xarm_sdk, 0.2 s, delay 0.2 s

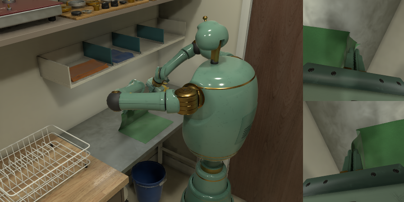R 525 -116 1011, 45 0 -89, -89 0 -45, 3. L 524 121 1013, 45 0 -89, 89 0 45, 3. Base. Camera -546 1239 1919, 54 -69 -48, -79 -61 -1
right.set_servo_cartesian([525.3, -116.3, 1011.4, -153.4, 0.0, -89.8])
right.set_gripper_position(21)
left.set_servo_cartesian([523.9, 121.5, 1013.2, 153.1, -0.1, 90.3])
left.set_gripper_position(22)
base.move(0.0, 0.0, 0.0)

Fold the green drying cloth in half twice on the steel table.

right.set_servo_cartesian([525.8, -116.1, 1012.7, -153.2, 0.0, -89.8])
right.set_gripper_position(32)
left.set_servo_cartesian([524.0, 121.5, 1014.2, 152.9, 0.0, 90.3])
left.set_gripper_position(39)
base.move(-0.1, 0.0, 0.0)
